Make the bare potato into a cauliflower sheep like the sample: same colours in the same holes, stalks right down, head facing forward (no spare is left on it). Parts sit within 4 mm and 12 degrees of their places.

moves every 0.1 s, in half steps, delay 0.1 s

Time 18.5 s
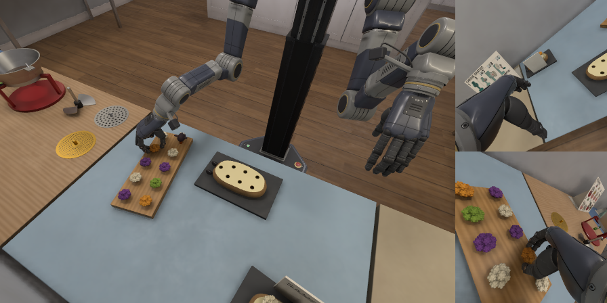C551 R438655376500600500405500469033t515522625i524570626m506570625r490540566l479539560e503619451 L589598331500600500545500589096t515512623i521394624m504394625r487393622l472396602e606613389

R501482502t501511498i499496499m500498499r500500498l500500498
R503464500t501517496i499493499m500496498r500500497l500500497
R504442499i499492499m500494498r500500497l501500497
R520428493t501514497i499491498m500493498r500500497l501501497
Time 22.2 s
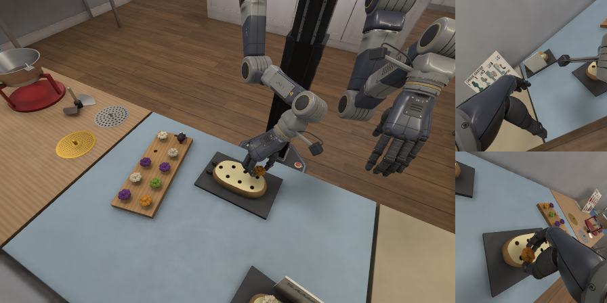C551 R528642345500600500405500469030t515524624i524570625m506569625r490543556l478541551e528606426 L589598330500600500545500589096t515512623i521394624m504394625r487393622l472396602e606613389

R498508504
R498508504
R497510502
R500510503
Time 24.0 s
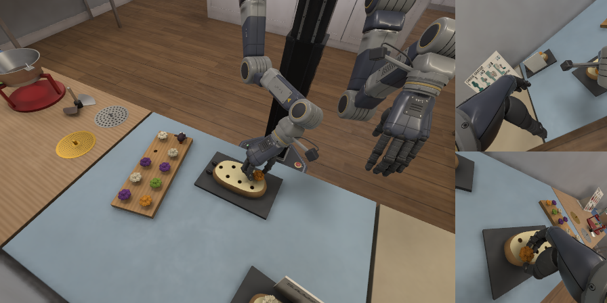C551 R528648345500600500405500469031t513523624i524572626m506567624r490543556l478541551e528607428 L589598331500600500545500589096t515512623i521394624m504394625r487393622l472396602e606613389

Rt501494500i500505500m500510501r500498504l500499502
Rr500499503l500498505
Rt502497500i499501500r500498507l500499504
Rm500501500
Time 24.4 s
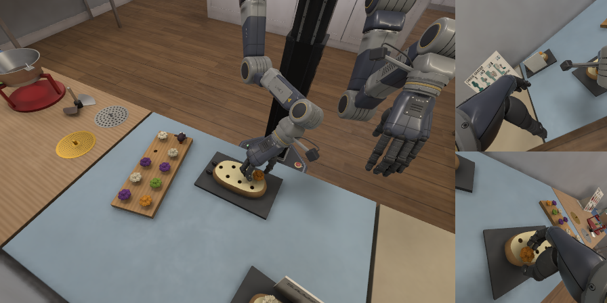C551 R528648345500600500405500469044t514517624i524577626m506576625r490541559l478540554e528607428 L589598330500600500545500589096t515512623i521394624m504394625r487393622l472396602e606613389

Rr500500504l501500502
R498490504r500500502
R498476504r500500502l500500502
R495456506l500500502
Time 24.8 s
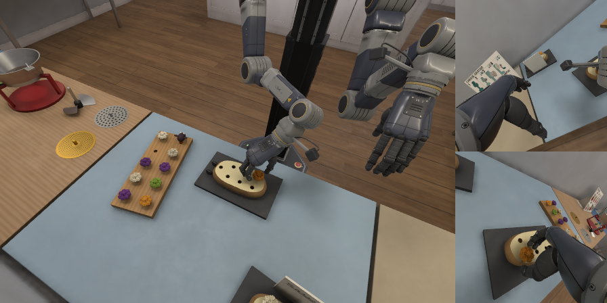C551 R528648345500600500405500469046t515516624i523577626m506577625r490541564l479540557e528607428 L589598330500600500545500589096t515512623i521394624m504394625r487393622l472396602e606613389

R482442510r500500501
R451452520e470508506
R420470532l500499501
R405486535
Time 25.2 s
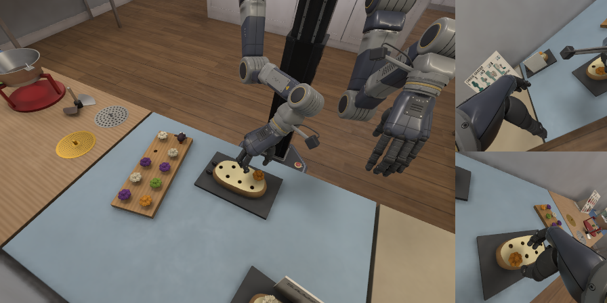C551 R523637347500600499405500469046t515516624i523577626m506577625r490540566l478540559e524608428 L589598330500600500545500589096t515512623i521394624m504394625r487393622l472396602e606613389

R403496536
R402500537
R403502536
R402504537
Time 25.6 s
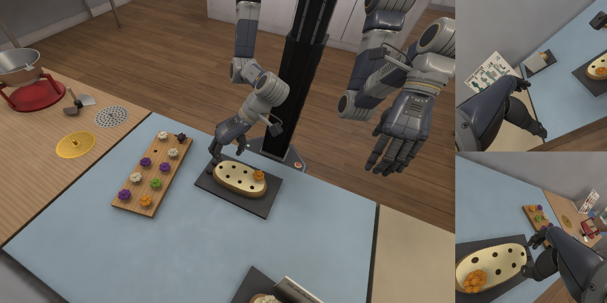C551 R502636355501600500405501469046t515516624i523577626m506577625r490540566l478539560e516614436 L589598331500600500545500589096t515512623i521394624m504394625r487393622l472396602e606613389

R400506536
R400506536
R403506536
R408506533
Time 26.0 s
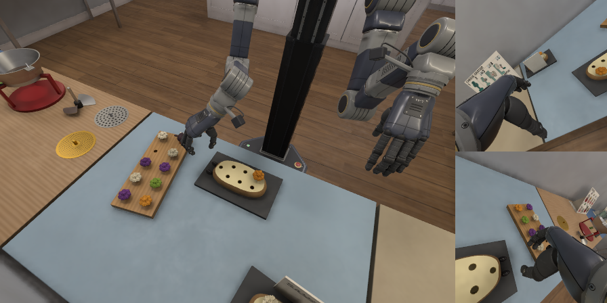C551 R480637362501600500405501469046t515516624i523577626m506577625r490540566l478539560e511617443 L589598331500600500545500589096t515512623i521394624m504394625r487393622l472396602e606613389

R414510531
R426516527
R440524522
R460526516
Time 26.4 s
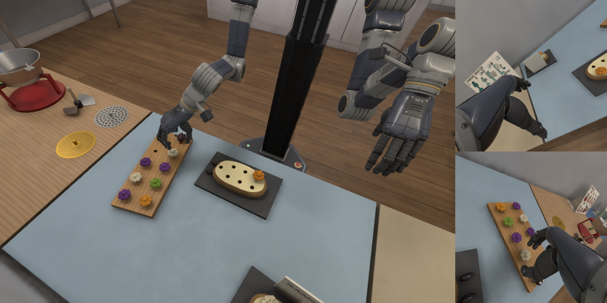C551 R461640369501600500405501469046t515516624i523577626m506577625r490540566l478539560e507618447 L589598331500600500545500589096t515512623i521394624m504394625r487393622l472396602e606613389

R478526511
R492518506
R500508503
R501502502
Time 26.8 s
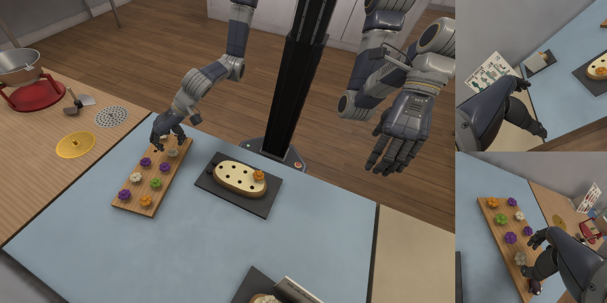C551 R455645371501600500405501469046t515516624i523577626m506577625r490540566l478539560e507619449 L589598331500600500545500589096t515512623i521394624m504394625r487393622l472396602e606613389

hold
hold
hold
R501500502
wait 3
R501504502
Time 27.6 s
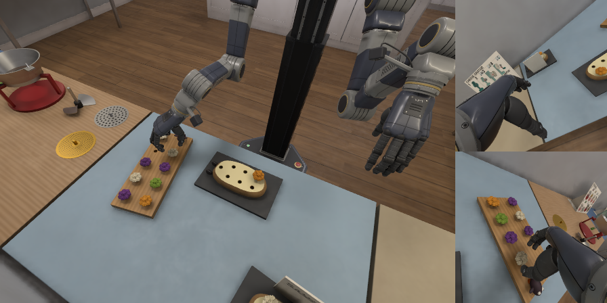C551 R455646371500600500405500469046t515516624i523577626m506577625r490540566l478539560e507619450 L589598331500600500545500589096t515512623i521394624m504394625r487393622l472396602e606613389

R503512500
R501524502
R501532504
R501530504
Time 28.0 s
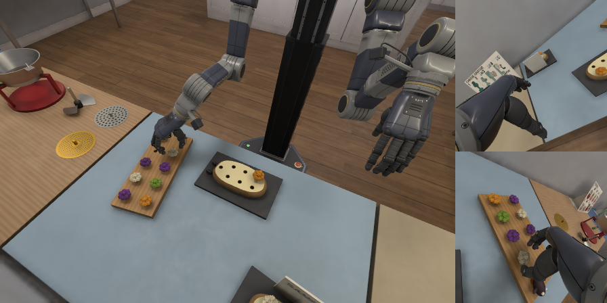C551 R455650371500600500405500469046t515516624i523577626m506577625r490540566l478539560e507619450 L589598331500600500545500589096t515512623i521394624m504394625r487393622l472396602e606613389

R501524502
R501516502
R501508502
hold
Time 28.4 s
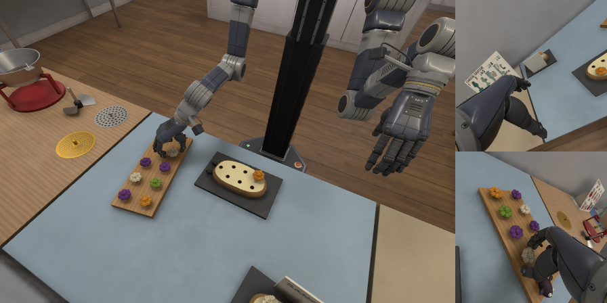C551 R455655371500600500405500469046t515516624i523577626m506577625r490540566l478539560e508620452 L589598331500600500545500589096t515512623i521394624m504394625r487393622l472396602e606613389

hold
Rt500504500i500495500m500496500
Rt500505500m500495500
Rt500505500i500494500m500495500
Rt500504500i500494500m500495500
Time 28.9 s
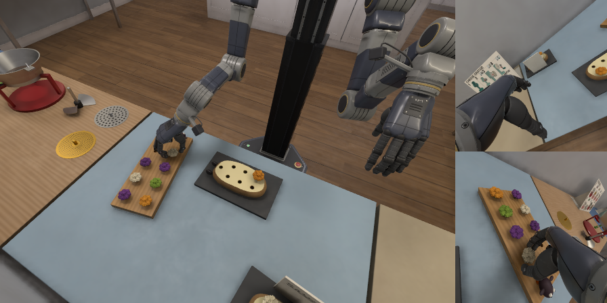C551 R455655371500600500405500469038t515520624i523573626m506573625r490540566l478539560e508620452 L589598331500600500545500589096t515512623i521394624m504394625r487393622l472396602e606613389

Rt500504500i500494500m500495500
Rt500499500i500499499m500495500
R501498502t500502500i500497499m500499500
R501488502t501508499i500495499m500498499r500500499l501500499
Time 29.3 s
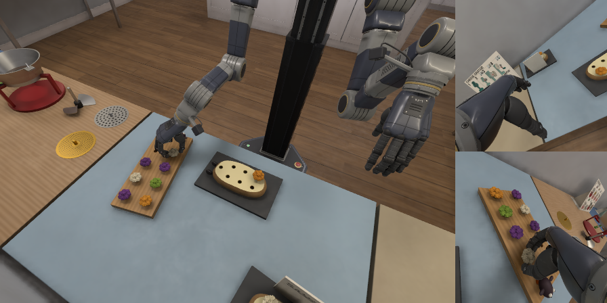C551 R455655371500600500405500469034t515520625i524570626m506569626r490540566l478539560e508620452 L589598331500600500545500589096t515512623i521394624m504394625r487393622l472396602e606613389

R503472500t501513498i500493499m500497499r500500497l501501497
R504446499
R510426498i499492499m500495499r500500497l501500497
R534422486m500495498r500500497l500500498
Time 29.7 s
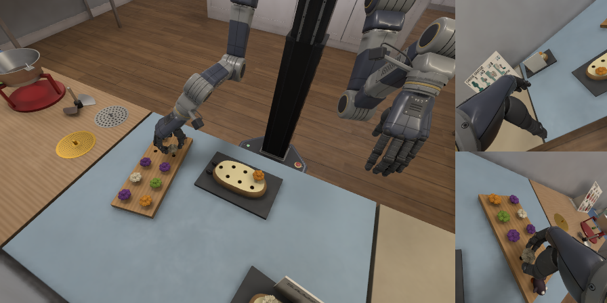C551 R456646370500600499405500469032t515522625i524569626m506569625r490540563l479540557e508619450 L589598331500600500545500589096t515512623i521394624m504394625r487393622l472396602e606613389

R561434472t501512497i499492498m500494498l500500498
R582456460t501514497i499491498r500500497l500500498
R593478452t501515497l500501498
R596492452t502516497i498491498m500494498r500501497l500501498
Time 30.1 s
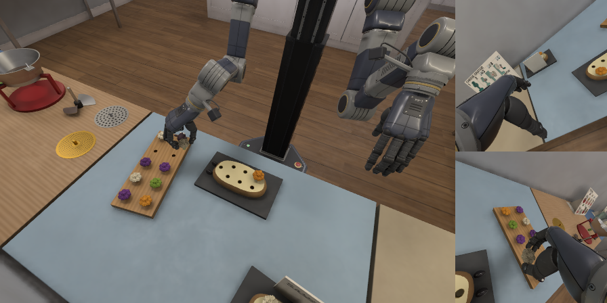C551 R470634363500600499405500469031t515522624i524568626m506568625r490540560l479540554e508617443 L589598331500600500545500589096t515512623i521394624m504394625r487393622l472396602e606613389

R595498455l500501498
R595498455r500501498l500501498
R596496452
R598498451
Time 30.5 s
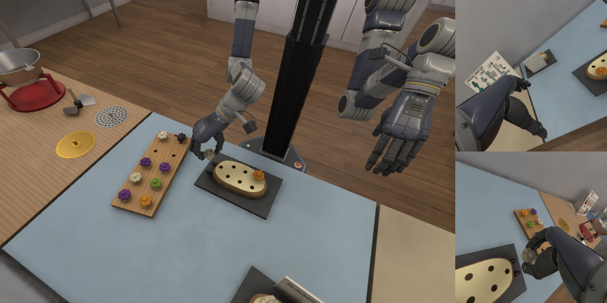C551 R491634352500600500405500470031t515522624i524568626m506568625r490541557l478541551e513613435 L589598331500600500545500589096t515512623i521394624m504394625r487393622l472396602e606613389

R596500449r499501499
R593500452
R587502456
R572510464
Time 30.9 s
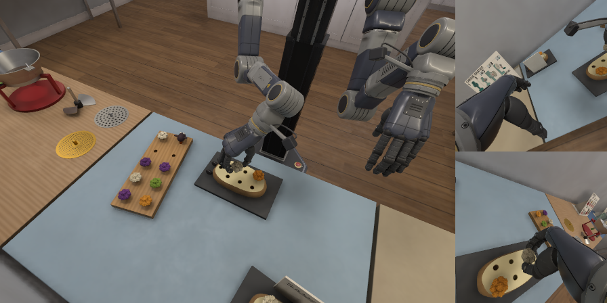C551 R513634341500600500405500470031t515522624i524568626m506568625r490542556l478541551e521606425 L589598330500600500545500589096t515512623i521394624m504394625r487393622l472396602e606613389

R554520472
R532528483
R517530493
R507522500
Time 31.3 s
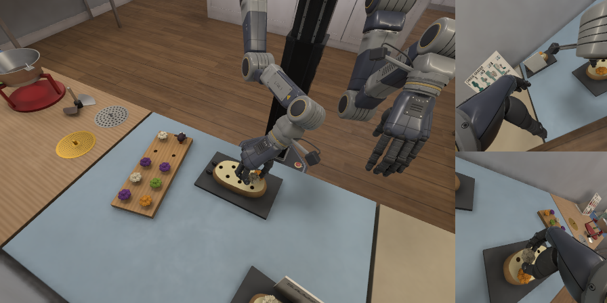C551 R523639335500600500405500470031t515522624i524568626m506568625r490542556l478541551e527599419 L589598330500600500545500589096t515512623i521394624m504394625r487393622l472396602e606613389

R502512503
hold
R498500504
hold
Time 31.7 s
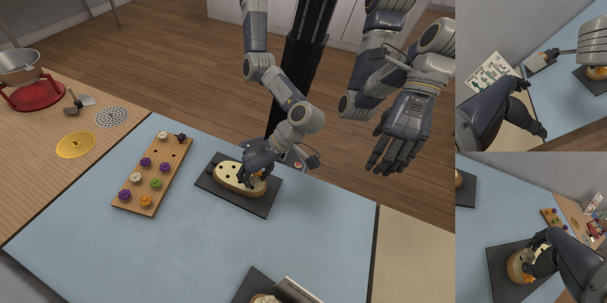C551 R524642335500600500405500469031t515522624i524568626m506568625r490542556l478541551e528599419 L589598331500600500545500589096t515512623i521394624m504394625r487393622l472396602e606613389

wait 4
R498498504
hold
hold
hold
R498500501
R497504502
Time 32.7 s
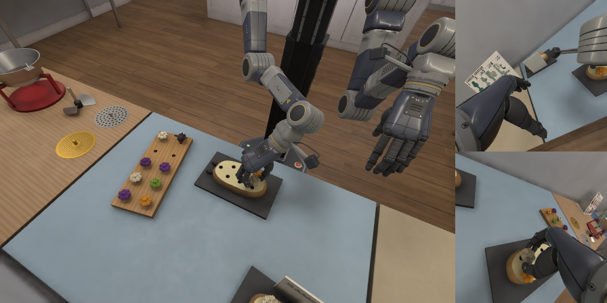C551 R524642335500600500405500469031t515522624i524568626m506568625r490542556l478541551e528600420 L589598330500600500545500589096t515512623i521394624m504394625r487393622l472396602e606613389

R495508503
R496510505
R498508504
R500508503
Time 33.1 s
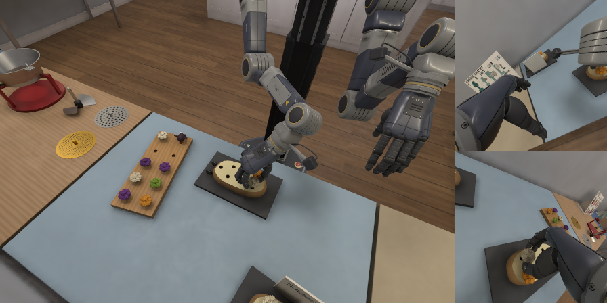C551 R523644335500600500405500469031t515522624i524568626m506568625r490542556l478541551e527600420 L589598330500600500545500589096t515512623i521394624m504394625r487393622l472396602e606613389

R500508503
R500508503
R500508503
R500508503
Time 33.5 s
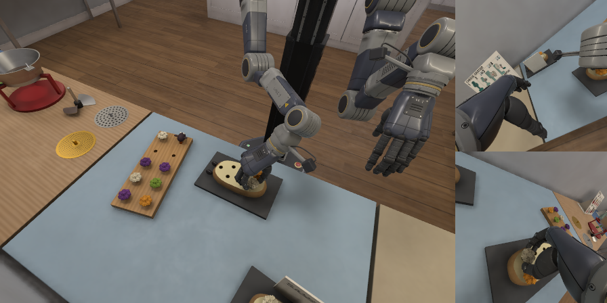C551 R523646335500600500405500469031t515522624i524568626m506568625r490542556l478541551e527600420 L589598330500600500545500589096t515512623i521394624m504394625r487393622l472396602e606613389

R500508503
R500508503
R500506503
hold
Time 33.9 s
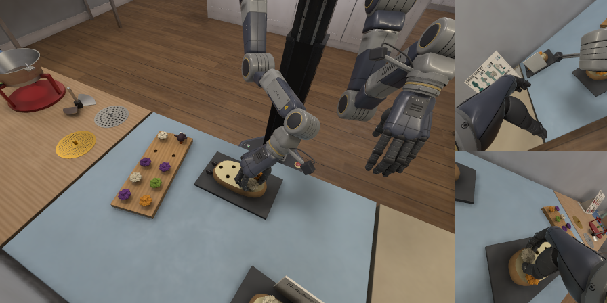C551 R523648335500600500405500469031t515522624i524568626m506568625r490542556l478541551e528600420 L589598330500600500545500589096t515512623i521394624m504394625r487393622l472396602e606613389

hold
Rt501508499i500495499m500497499
Rt499500500i500499500m500499500
Rt500499500i500502500m500502500
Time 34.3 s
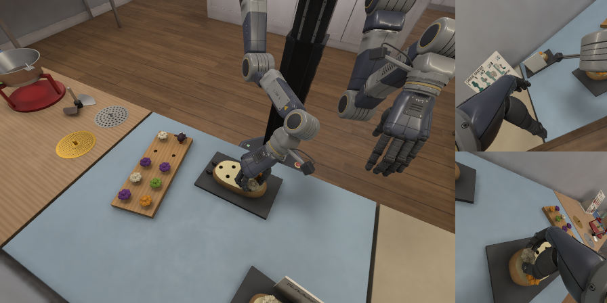C551 R523648335500600500405500469031t515522625i524568626m506568625r490542556l478541551e528600420 L589598331500600500545500589096t515512623i521394624m504394625r487393622l472396602e606613389

Rt500498500i499503500m500503500
Rt500497500i500504500m500504500
Rt500493500i500509500m500507500r500499502l500499502
Rt500496500i500507499r501497503l501497503
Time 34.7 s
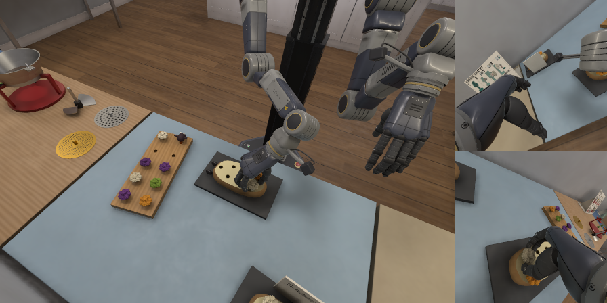C551 R523649335500600500405500469037t515519625i524572626m506571625r490542556l478541551e528600420 L589598330500600500545500589096t515512623i521394624m504394625r487393622l472396602e606613389

Rt500499500i500504499r500499506l501498505
Rr500500504
Ri500499500r500499503l500500502
R500494503r500500502l500500502
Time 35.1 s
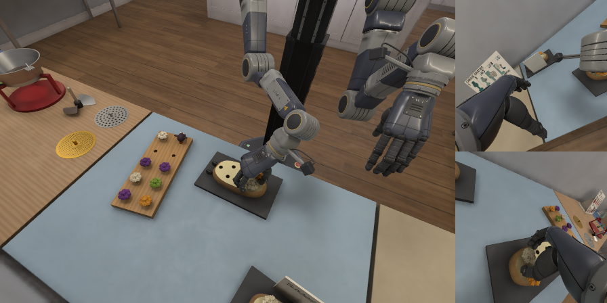C551 R523649335500600500405500469047t515516625i524578625m506577625r490540562l479539556e528600420 L589598331500600500545500589096t515512623i521394624m504394625r487393622l472396602e606613389

R500484503r500500502
R496466505r500500502l500500502
R491446509r500500502l500500502
R473444521
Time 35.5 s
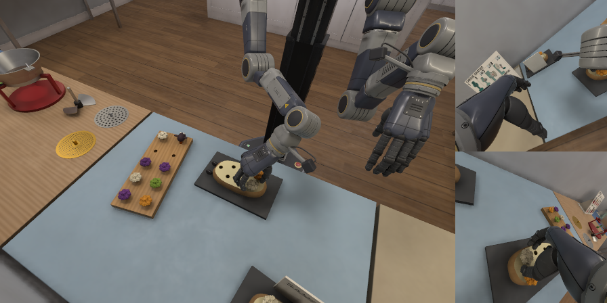C551 R523645335500600500405500469046t515516625i524577625m506577625r490540564l479539558e527600420 L589598330500600500545500589096t515512623i521394624m504394625r487393622l472396602e606613389

R445458541
R425476557
R417490563e456542548
R413500561
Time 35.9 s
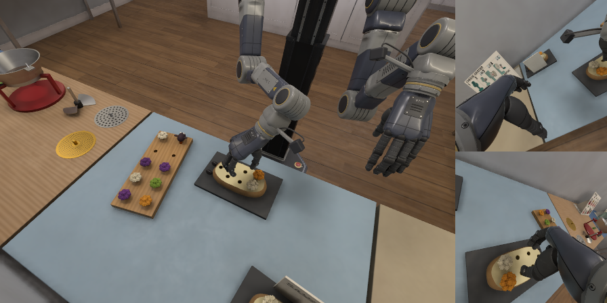C551 R513636343501600499405500469046t515516625i524577625m506577625r490540566l478539559e522606426 L589598330500600500545500589096t515512623i521394624m504394625r487393622l472396602e606613389

R414504558
R416504559
R416502561
R416500561
